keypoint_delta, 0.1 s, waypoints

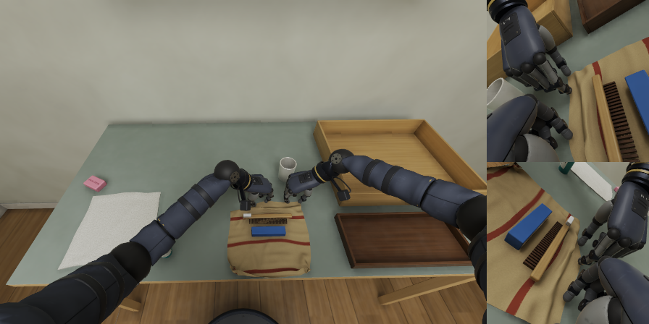R 182 652 388, -2 100 0, -100 -2 -3, 16, tips 15 25 125, 15 69 126, 7 43 74, -10 40 66, -22 39 60. L 61 652 382, 1 100 0, -95 1 -33, 17, tips 15 -24 125, 15 -70 126, 7 -44 74, -10 -40 66, -21 -39 60. Base. Head 0 49. Camera 674, 0 75 66, 100 0 0

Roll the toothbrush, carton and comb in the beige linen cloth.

R499503501496500498505500499t500500500i500500500m500500500r500500499l500500500 L501503501496500499504500502t501501500i500501500m500500499r500500499l500500500 B500500501 E502499
